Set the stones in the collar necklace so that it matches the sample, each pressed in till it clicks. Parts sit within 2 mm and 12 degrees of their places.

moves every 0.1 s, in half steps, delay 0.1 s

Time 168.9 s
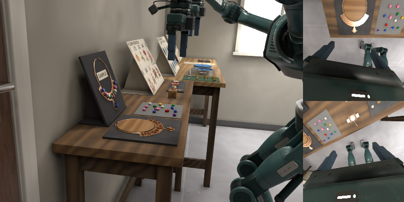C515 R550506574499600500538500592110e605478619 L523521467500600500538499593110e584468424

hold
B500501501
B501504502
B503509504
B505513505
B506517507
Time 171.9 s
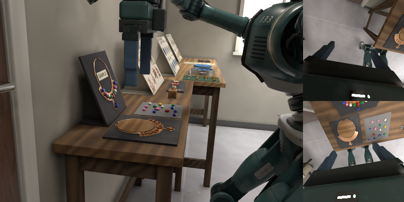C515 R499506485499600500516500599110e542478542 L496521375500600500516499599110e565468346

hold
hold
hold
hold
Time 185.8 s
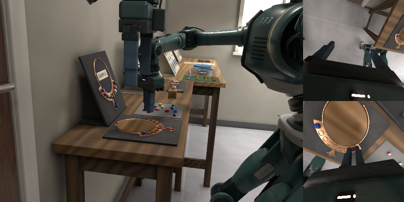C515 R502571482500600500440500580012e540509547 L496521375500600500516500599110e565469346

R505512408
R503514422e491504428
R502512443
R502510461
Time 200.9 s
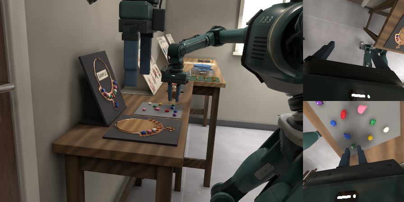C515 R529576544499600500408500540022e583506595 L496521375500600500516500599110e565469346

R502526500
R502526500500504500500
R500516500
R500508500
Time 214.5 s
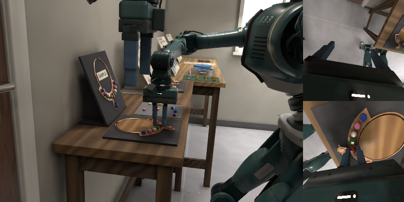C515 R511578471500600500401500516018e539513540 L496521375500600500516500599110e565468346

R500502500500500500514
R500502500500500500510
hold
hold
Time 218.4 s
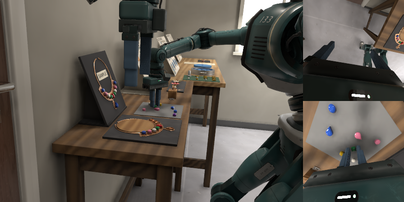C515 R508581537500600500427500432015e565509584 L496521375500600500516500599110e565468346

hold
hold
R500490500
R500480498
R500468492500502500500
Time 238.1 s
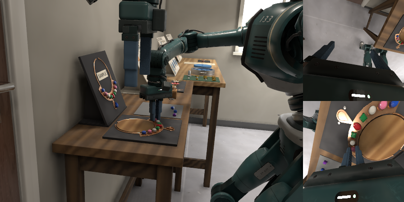C515 R508579486500600499417500444012e542511552 L496521375500600500516500599110e565468346

hold
R500502500
R500506500
hold
R500502500500500500515
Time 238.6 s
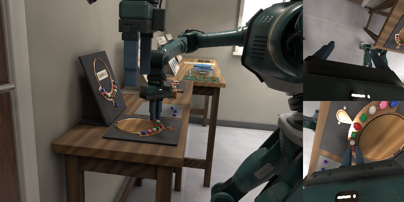C515 R508579486500600499417499444012e542512552 L496521375500600500516500599110e565468346

R500502500502500500509
hold
hold
R500498500
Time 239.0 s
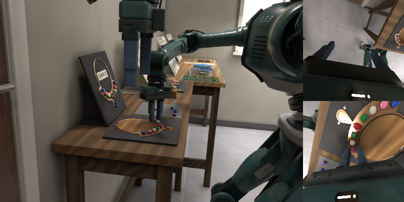C515 R508579486499600500417500444021e542512552 L496521375500600500516500599110e565468346

R500490500
R502478500
R504468507500498500500
R510464519500496498500
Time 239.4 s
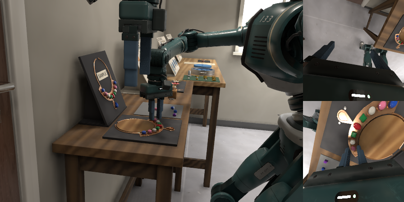C515 R508577486499600500417500444021e542511552 L496521375500600500516500599110e565468346

R520474536499494498500
R530488553500490500500
R541498568500486500500e537490567
R546500578500484500500e547486576
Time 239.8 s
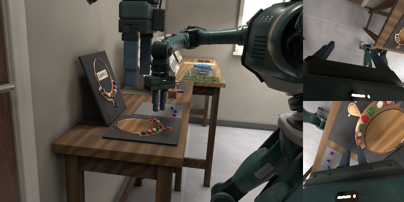C515 R512571493500600500420500440021e546508561 L496521375500600500516499599110e565468346

R551506583500484500500
R549510583500484500500
R544516577500484498500
R539518566500486498500
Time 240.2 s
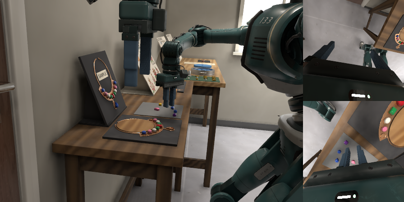C515 R522572511499600500428499431021e558506577 L496521375500600500516499599110e565469346

R528516546500490498500
R517512529500494500500
R509508515
hold
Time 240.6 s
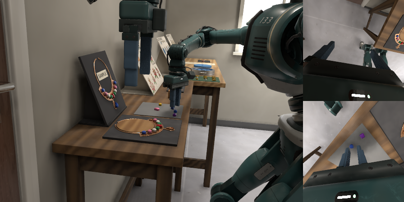C515 R529576521500600499434499425021e567507586 L496521375500600500516499599110e565469346

hold
R500500500
R500502500
R501512502
R501524502
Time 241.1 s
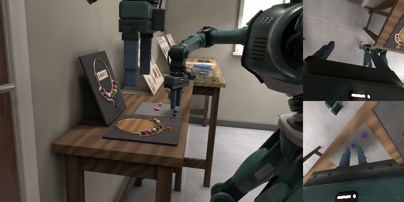C515 R529576522500600499434499425021e568507586 L496521375500600500516500599110e565469346

R500524500
R500516500
R500508500
hold
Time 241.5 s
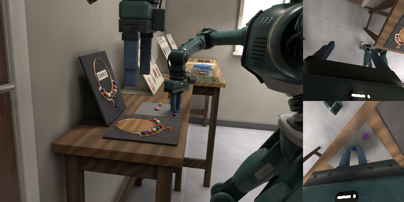C515 R529581522500600499434499425021e568509586 L496521375500600500516500599110e565469346

hold
R500500500500500500486
hold
hold
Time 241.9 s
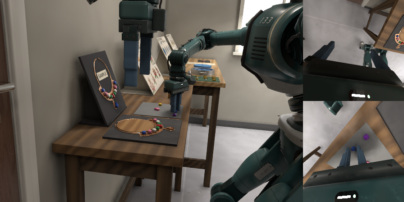C515 R529581522500600499434499425013e568510586 L496521375500600500516500599110e565469346

hold
R500498500
R500490500
R500480500
R496468493e491482494
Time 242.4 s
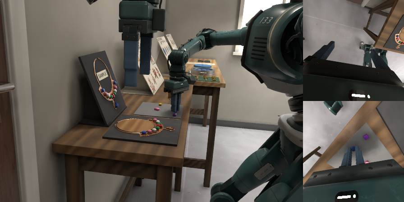C515 R529580522500600499434499425012e568509586 L496521375500600500516500599110e565469346

R487464484e484478490
R475472469
R464484454
R452488438
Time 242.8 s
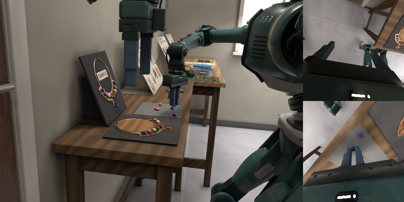C515 R527574519500600499434499425012e564506583 L496521375500600500516500599110e565468346

R444492428
R441498423
R442504426
R449508431
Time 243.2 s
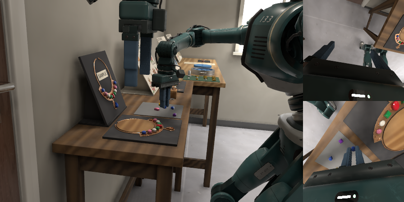C515 R514572502500600500434500425012e549507566 L496521375500600500516500599110e565468346

R455510441e464502437
R468512457
R478510474
R489506487500500500500
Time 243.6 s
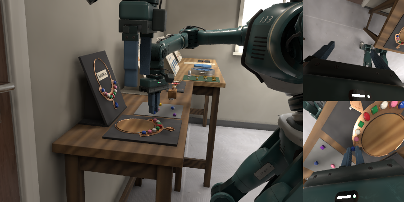C515 R505574490500600500434500425012e543508555 L496521375500600500516500599110e565468346

hold
hold
hold
hold
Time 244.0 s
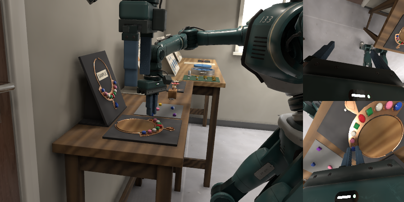C515 R504575489500600500434500425012e542508554 L496521375500600500516500599110e565468346

R500510502
R500520502
R500520502
R500514500
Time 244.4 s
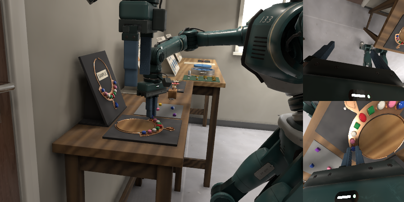C515 R504577490500600500434500425012e543510554 L496521375500600500516500599110e565468346

R500510500
R500510500
R500510500
R502512500
hold
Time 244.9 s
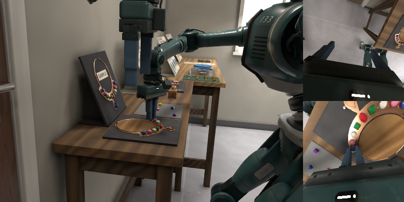C515 R504579490499600500434499425012e543511554 L496521375500600500516500599110e565468346

hold
R500508500
R500502500
R502498500
R502496500
hold
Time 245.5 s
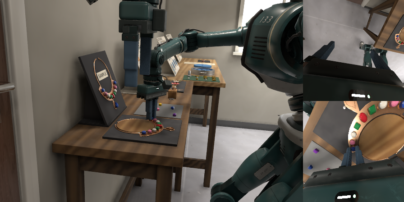C515 R504579490500600500434500425012e543511554 L496521375500600500516500599110e565469346

hold
R500498500
hold
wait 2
R500504500
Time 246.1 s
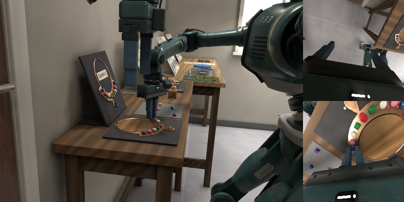C515 R504578490500600500434500425012e543511554 L496521375500600500516500599110e565468346

R500506500
hold
R500502500500500500514
R500502500500500500509
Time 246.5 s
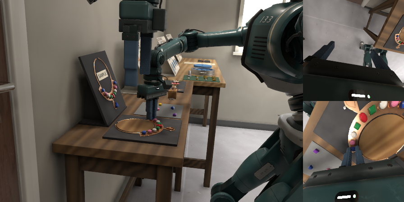C515 R504579490500600500434500425013e543511554 L496521375500600500516500599110e565468346

hold
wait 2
R500490500
R502478500
R504468507500504500500
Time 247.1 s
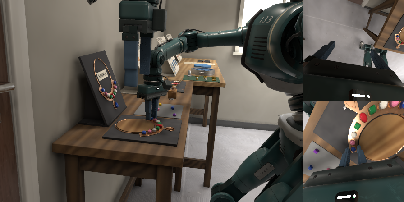C515 R504578490500600500434500425021e543511554 L496521375500600500516500599110e565468346

R508464517500508500503
R516472533500514500500
R527486550500520500500
R535494567500528500500e536486563
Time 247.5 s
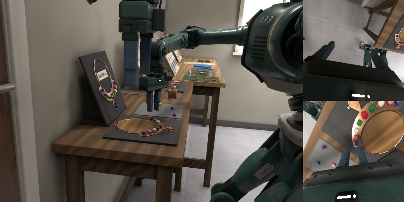C515 R506572494500600500429499429024e545508559 L496521375500600500516499599110e565468346

R540496578500532498500
R543500581500534498500
R543504581500534500500
R543510581500534500500
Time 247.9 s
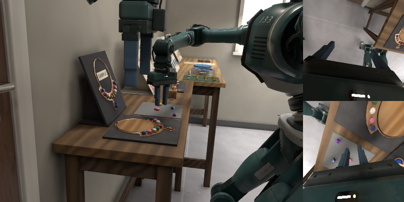C515 R515571510500600500415500447024e554506574 L496521375500600501516499599110e565469346

R543514581500534498500
R539516574502530499500
R534516562502526499500
R524516545500518500500
